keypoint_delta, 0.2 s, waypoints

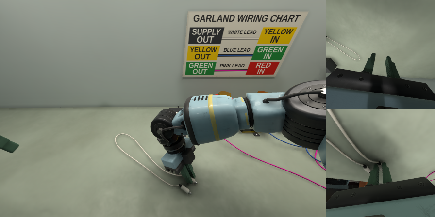R 90 437 226, 40 86 -30, 61 0 79, 11. L -379 251 203, 4 96 26, -99 0 17, 30. Base. Camera 1273, 0 58 82, 100 0 0

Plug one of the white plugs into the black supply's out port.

R501486504507500509493500491 B500500500
